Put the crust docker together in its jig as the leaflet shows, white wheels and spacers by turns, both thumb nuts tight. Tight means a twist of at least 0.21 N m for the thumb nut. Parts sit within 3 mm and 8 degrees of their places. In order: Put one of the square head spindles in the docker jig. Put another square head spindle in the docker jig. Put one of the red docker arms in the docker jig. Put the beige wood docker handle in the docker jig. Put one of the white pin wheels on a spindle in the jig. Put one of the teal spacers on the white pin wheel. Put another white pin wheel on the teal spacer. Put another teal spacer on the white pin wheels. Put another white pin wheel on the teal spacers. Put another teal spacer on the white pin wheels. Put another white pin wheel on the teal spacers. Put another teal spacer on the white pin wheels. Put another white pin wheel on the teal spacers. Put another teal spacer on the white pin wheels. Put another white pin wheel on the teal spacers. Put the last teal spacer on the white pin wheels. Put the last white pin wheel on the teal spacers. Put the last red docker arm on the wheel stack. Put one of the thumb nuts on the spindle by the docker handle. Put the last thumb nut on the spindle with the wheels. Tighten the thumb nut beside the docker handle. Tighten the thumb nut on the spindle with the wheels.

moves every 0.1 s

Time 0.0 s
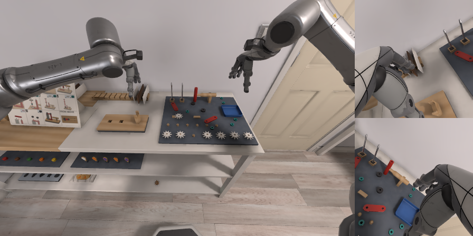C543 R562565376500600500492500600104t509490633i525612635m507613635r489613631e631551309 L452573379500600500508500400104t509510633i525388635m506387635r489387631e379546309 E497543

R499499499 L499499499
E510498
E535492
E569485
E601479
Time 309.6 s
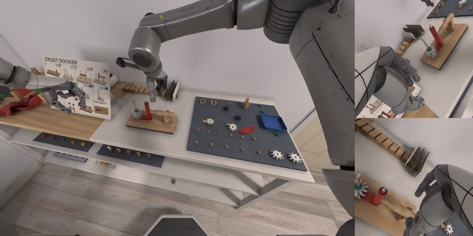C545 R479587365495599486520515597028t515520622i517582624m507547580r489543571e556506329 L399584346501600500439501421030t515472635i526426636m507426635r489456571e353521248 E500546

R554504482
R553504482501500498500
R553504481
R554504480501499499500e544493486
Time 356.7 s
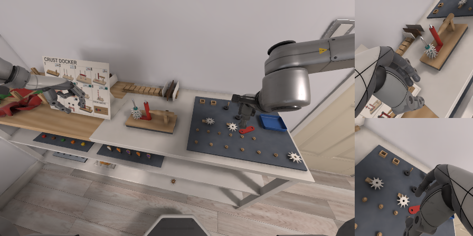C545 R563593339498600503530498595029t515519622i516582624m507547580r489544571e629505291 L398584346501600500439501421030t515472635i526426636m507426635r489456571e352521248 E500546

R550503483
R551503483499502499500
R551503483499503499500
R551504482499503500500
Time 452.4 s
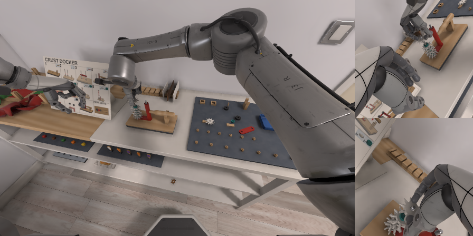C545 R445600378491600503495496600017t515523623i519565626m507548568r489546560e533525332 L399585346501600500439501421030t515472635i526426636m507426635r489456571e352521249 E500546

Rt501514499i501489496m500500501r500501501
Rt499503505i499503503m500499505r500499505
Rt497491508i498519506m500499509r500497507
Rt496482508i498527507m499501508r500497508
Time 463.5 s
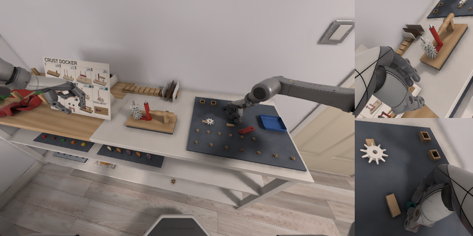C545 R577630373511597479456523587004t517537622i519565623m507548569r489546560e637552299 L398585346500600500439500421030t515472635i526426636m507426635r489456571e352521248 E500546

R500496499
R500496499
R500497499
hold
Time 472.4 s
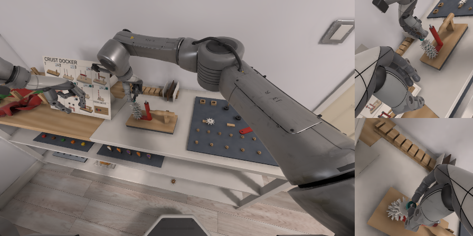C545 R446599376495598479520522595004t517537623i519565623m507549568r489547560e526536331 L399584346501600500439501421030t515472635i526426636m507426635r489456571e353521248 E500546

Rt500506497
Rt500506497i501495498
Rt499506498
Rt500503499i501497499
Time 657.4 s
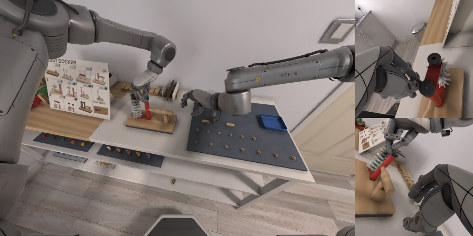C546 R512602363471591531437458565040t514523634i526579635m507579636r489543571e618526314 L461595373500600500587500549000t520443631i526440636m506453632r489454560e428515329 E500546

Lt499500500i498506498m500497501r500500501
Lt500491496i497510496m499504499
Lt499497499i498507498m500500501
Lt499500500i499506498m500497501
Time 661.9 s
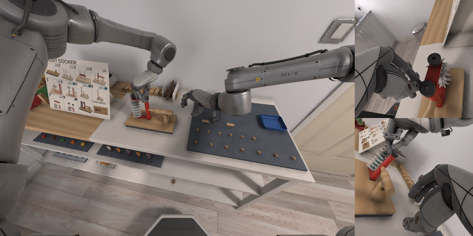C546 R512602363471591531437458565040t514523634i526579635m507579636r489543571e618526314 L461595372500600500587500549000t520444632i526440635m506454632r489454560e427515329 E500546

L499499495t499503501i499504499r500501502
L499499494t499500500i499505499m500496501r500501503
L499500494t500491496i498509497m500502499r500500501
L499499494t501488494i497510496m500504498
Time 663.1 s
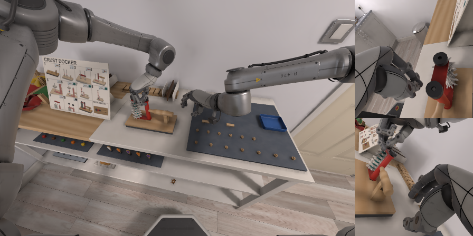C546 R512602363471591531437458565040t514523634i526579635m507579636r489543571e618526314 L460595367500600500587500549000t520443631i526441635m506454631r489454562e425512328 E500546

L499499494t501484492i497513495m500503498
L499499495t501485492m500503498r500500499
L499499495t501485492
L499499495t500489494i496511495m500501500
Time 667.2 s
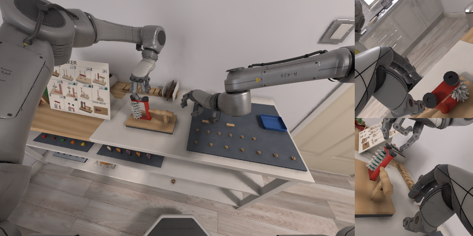C546 R512602363471591531437458565040t514523634i526579635m507579636r489543571e618526314 L460587373498600494541506591044t514479634i525419635m507419635r489456571e427519331 E500546

L500500506499487501500e508511504
L500500506499487500500
L500499505500488500500e510506503
L499499504500489500500
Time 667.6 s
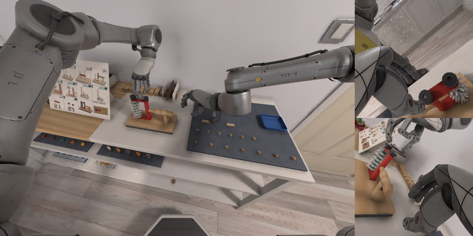C546 R512602363471591531437458565040t514523634i526579635m507579636r489543571e619525314 L460586375499600492524508597044t514479634i525419635m507419635r489456571e429522332 E500546

L499498502500491501500e508504502
L499500501499492500500
L499503502499495500500
L499507502500497500500
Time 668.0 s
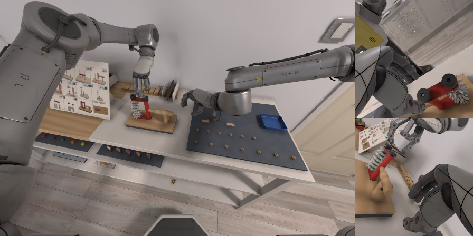C546 R512601363471591531437458565040t514523634i526579635m507579636r489543571e618525314 L460587377499600491514509599044t514479634i525419635m507419635r489456571e431523332 E500546

L500507500
L500505498
hold
hold
hold
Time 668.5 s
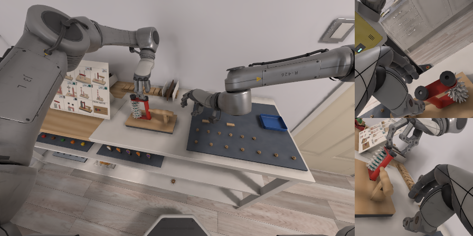C546 R512601363471591531437458565040t514523634i526579635m507579636r489543571e618525314 L460589377499600491514509599044t514479634i525419635m507419635r489456571e431524333 E500546

L499500499t500499500i500501500m500501500
L499502499t500498500m500502500e505503502
L499504498t500495500
L499505497t501491498i500503499m500503499r500500498
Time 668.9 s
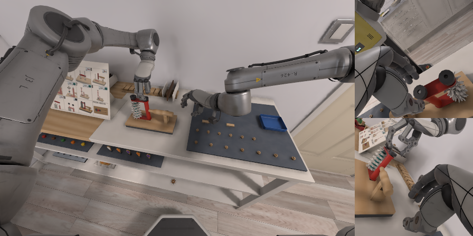C546 R512602363471591531437458565040t514523634i526579635m507579636r489543571e618526314 L460591377499600492514509599040t514476634i525420635m507420635r489456571e431525333 E500546

L499506497t500499500i501500500m500501500r500500501
L499506498t500497499i500502500m500502499r500500499
L499506498t499504501i500499501m500500501r500500501
L499506498i500501500m500501500
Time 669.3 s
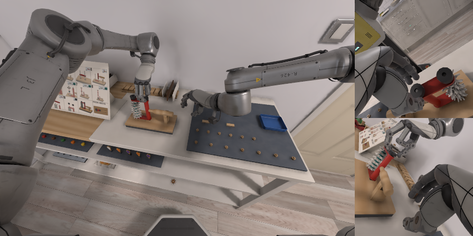C546 R512602363471591531437458565040t514523634i526579635m507579636r489543571e618526314 L460594377499600491514509599037t514474634i526421635m507422635r489456571e431526333 E500546

L500504498i500501500
L500502498t500501500
hold
Lt500498500i500501500m500501500
Lt501495500i500504500m500504500
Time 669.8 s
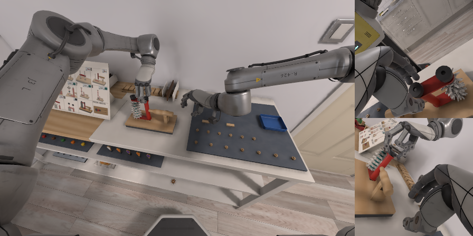C546 R512602363471591531437458565040t514523634i526579635m507579636r489543571e618526314 L460595377499600492514509599037t514476634i526423635m507423635r489456571e430526333 E500546

Li500504500
Lt501495500i500504500m500504500
Lt501496500i500504500m500504500
Lt501496500i500504500m500504500
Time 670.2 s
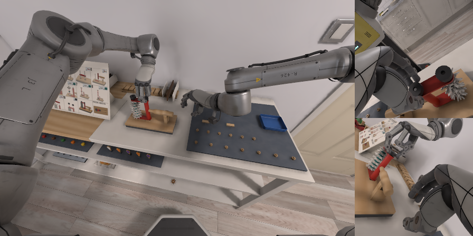C546 R512602363471591531437458565040t514523634i526579635m507579636r489543571e618526314 L460595377499600492514509599027t515471634i526428635m507427635r489456571e430526333 E500546

Lt500501500i500504500m500504500
Lt500499500i499500500m501500500
Lt501494498i500502499m500502499r500500499
Lt501487497i499503499m500503499r500500497
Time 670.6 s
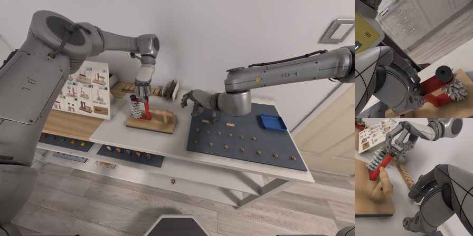C546 R512602363471591531437458565040t514523634i526579635m507579636r489543571e618526314 L460595377499600492514509599025t515470634i525429635m507429635r489456571e430526333 E500546

Lt502484496i500506499m499506498
L499499498t501486496i499506498r500500497
L499499497t501487496i499507498m500508497r500500497
L499499496501500500500t501487496r500500497
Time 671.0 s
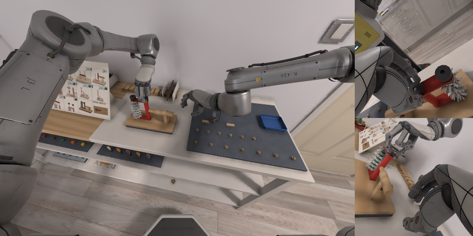C546 R512602363471591531437458565040t514523634i526579635m507579636r489543571e618526314 L460595376499600492514508599023t515469634i525430635m507429635r489456567e430526333 E500546

L500499496502500500500t501487497r500500497
L500499496502500499500t501486497r500499497
L500499495502500499500t501486497m499507498r500499497
L500500495502500500500t501486496m499506498r500499497
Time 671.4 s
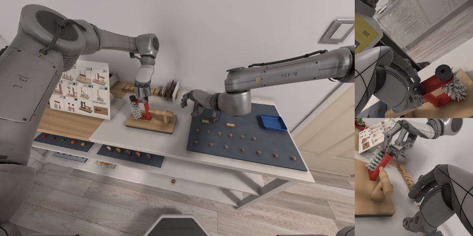C546 R512602363471591531437458565040t514523634i526579635m507579636r489543571e619526314 L460595375500600495514505599023t515469634i525430635m507430635r489455563e428524332 E500546

L500500495502500500500t501486496
L500500495502500499500t501486496r500499498
L500501495502500499500t501486496
L500501495502500500500t501485496r500498499
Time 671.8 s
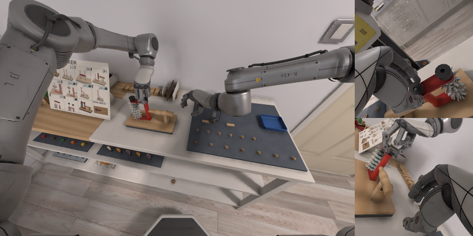C546 R512602363471591531437458565040t514523634i526579635m507579636r489543571e619526314 L460595374500600498514502599023t515469634i525430635m506430635r489454560e426522331 E500546

L501501495502500500500t501485496
L501501495t501485496
L501501496501500500500t501485496
L501501497t501485496
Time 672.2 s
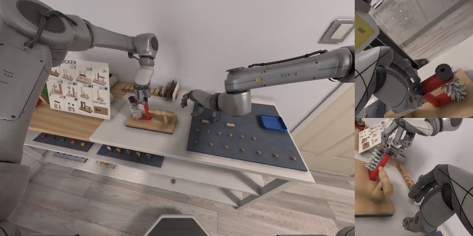C546 R512602363471591531437458565040t514523634i526579635m507579636r489543571e619526314 L460595374500600500514500599023t515469634i525430635m506431634r489453560e425520330 E500546

L501502497t501485496
Lt501485496
Lt501485496m500504499
Lt501485496
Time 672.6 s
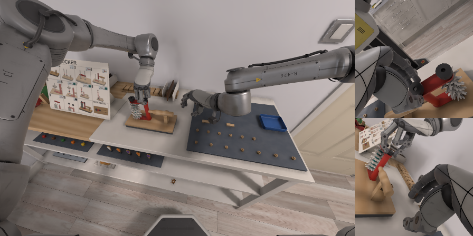C546 R512602363471591531437458565040t514523634i526579635m507579636r489543571e618526314 L460595373500600500514500599023t515469634i525430635m506430635r489453560e424520331 E500546

Lt501485496
Lt500485496
Lt500485496
Lt501483495i499507498m500506498
Lt501478493i499509498m500508497
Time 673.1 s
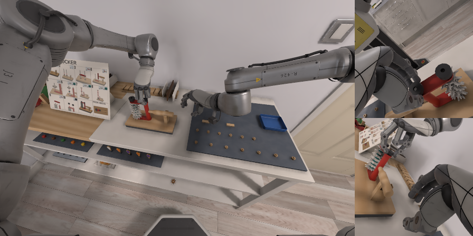C546 R512602363471591531437458565040t514523634i526579635m507579636r489543571e618526314 L460595373500600500514500599022t515469634i526430635m506430635r489453560e424520331 E500546

Lt501477493m500509497
L499501498500501499500t501477493i499510498
L499501498500503499500t501478493i498510497
L499501499500506500500t501478493
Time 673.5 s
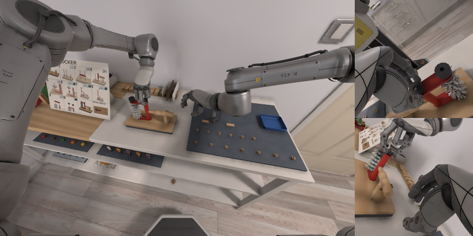C546 R512602363471591531437458565040t514523634i526579635m507579636r489543571e618526314 L460596373500600500517500599022t515468634i526431635m507430635r489453560e424520330 E500546

L499501499500507500500t501478493
L500501499500508500500t501478493
L499501498500508500500t501478493
L499501498500507500500t501478493
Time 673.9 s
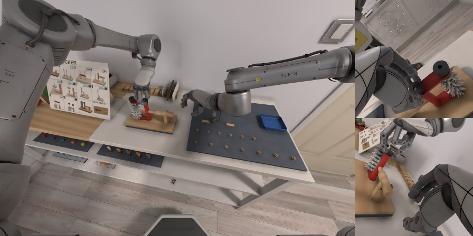C546 R512602363471591531437458565040t514523634i526579635m507579636r489543571e618526314 L460596373501600500527500596021t515468634i525430635m506431635r489453560e426520331 E500546

L499500498500505501500t501478493
Lt501478493
L499500499500501500500t501478493
Lt501478493
Lt501478493
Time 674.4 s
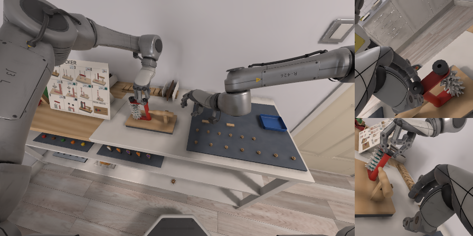C546 R512602363471591531437458565040t514523634i526579635m507579636r489543571e618526314 L460596373500600500530500595021t515468634i525430635m506431635r489453560e427520331 E500546

Lt500483495i499508498m500506498
Lt500494498i500503499m500502499
L498499498t500501500i500499500m500499500
hold
L499498499i500499500m500499500
L500497499500497500500t500500499i500498500m500499500
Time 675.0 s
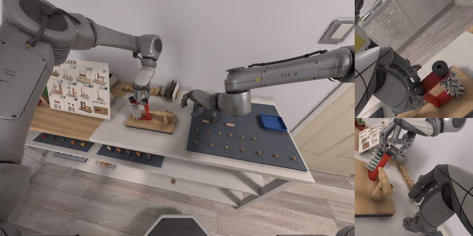C546 R512602363471591531437458565040t514523634i526579635m507579636r489543571e618526314 L460595373500600500530500595025t515471634i525429635m506429635r489453560e427519331 E500546

L500495498500492500500t500502500i500497500m500497500
L499493498500487500500t499506500i500493500m500493500r500502503
L499492499500483500500t499508500r500503507
L499491499500481500500t499505500r500503507
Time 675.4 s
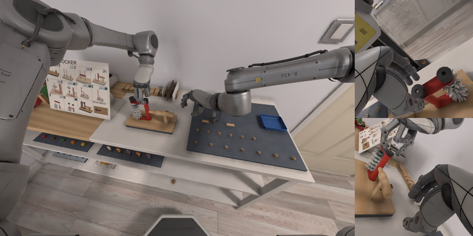C546 R512602363471591531437458565040t514523634i526579635m507579636r489543571e618526314 L460593373500600499510501599038t514477634i526422635m506423635r489456565e424520330 E500546

L499490498500481500500t500502500r500502507e492499498
L499490498500481499500
L500490499500481499500t500499500m501499500r500500503
L499492499500481500500
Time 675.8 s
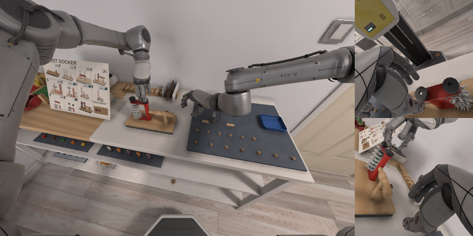C546 R512602363471591531437458565040t514523634i526579635m507579636r489543571e618526314 L460589373500600499482501598040t514477634i526422635m507422635r489457570e419518329 E500546

L498495499500481500500r500500501
L497497499500481499500
L497498499500481499500
L496499499501481500500
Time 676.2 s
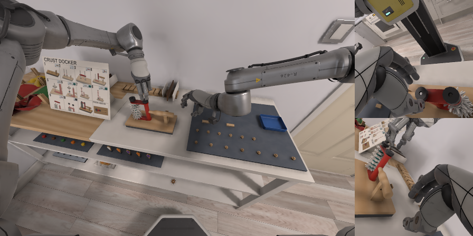C546 R512602363471591531437458565040t514523634i526579635m507579636r489543571e619526314 L459588373500600499456501590039t514477634i526422635m507421635r489457571e413518326 E500546

L495500499501481500500e487498494
L495499499500481499500
L495499500500481499500
L494499500500481499500
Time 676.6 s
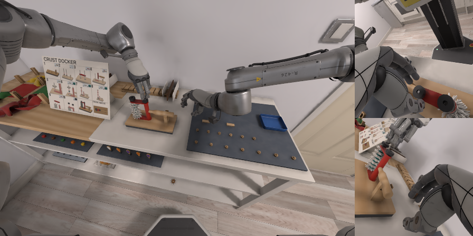C546 R512602363471591531437458565040t514523634i526579635m507579636r489543571e619526314 L457588374500600500433500574039t514477634i526422635m507421635r489457571e406515323 E500546

L493499500500481500500
L494499500500481500500
L494498499500481500500
L493499499501481499500e479504491
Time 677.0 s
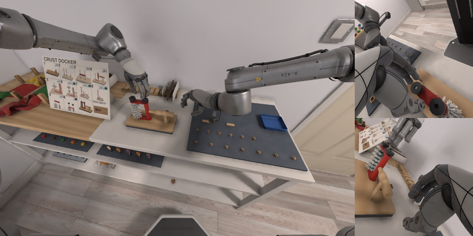C546 R512602363471591531437458565040t514523634i526579635m507579636r489543571e619526314 L455588374500600499415500552039t514477634i526422635m507421635r489457571e399514319 E500546

L493498499501481499500
L493499500500481500500
L493499500500481500500
L494499500500481499500
